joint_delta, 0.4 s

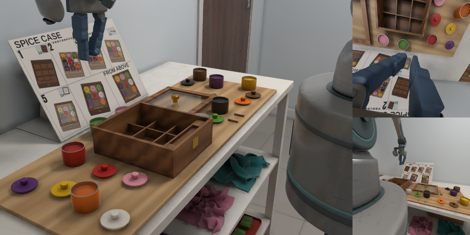R joints -28 43 78 5 58 20, 602 322 1045, -1 7 -100, -10 99 7, 13. Torso joints 255. Base. Camera -175 806 1270, 63 -66 -41, -72 -69 0

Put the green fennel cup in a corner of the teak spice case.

R500499500500501500500 T486 B500500500
